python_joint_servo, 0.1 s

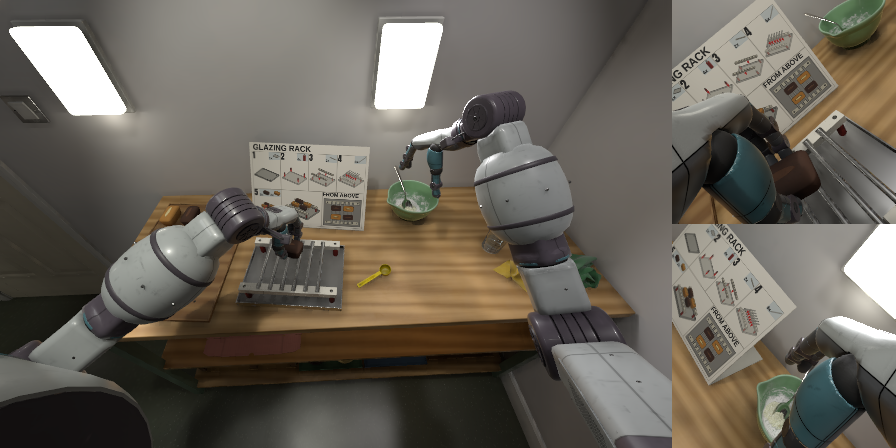R joints 50 22 -23 99 43 -91 -3, 740 -121 280, 0 0 -100, 82 57 0, 119, tips 21 -14 152, 30 130 154, 6 130 155. L joints 20 45 -23 130 29 -83 36, 532 222 157, 1 -1 -100, -99 13 -1, 40, tips 21 -27 154, 34 -87 154, 9 -88 155. Torso joints 566. Base. Camera 109 14 726, 67 12 -73, 17 -99 0
right.servo_j([0.877, 0.378, -0.396, 1.720, 0.749, -1.595, -0.045])
right.gripper.move(0.119)
right.move_thumb(0.021, -0.014, 0.152)
right.move_index(0.030, 0.130, 0.154)
right.move_middle(0.006, 0.130, 0.155)
left.servo_j([0.346, 0.789, -0.398, 2.273, 0.512, -1.443, 0.626])
left.gripper.move(0.040)
left.move_thumb(0.021, -0.027, 0.154)
left.move_index(0.034, -0.087, 0.154)
left.move_middle(0.009, -0.088, 0.155)
torso.move(0.566)
base.move(0.000, 0.000, 0.000)

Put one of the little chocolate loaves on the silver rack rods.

right.servo_j([0.878, 0.377, -0.397, 1.721, 0.748, -1.595, -0.045])
right.move_thumb(0.021, -0.013, 0.152)
left.servo_j([0.333, 0.670, -0.492, 2.329, 0.278, -1.616, 0.812])
left.gripper.move(0.025)
left.move_thumb(0.022, -0.036, 0.152)
left.move_index(0.034, -0.083, 0.154)
left.move_middle(0.009, -0.083, 0.153)
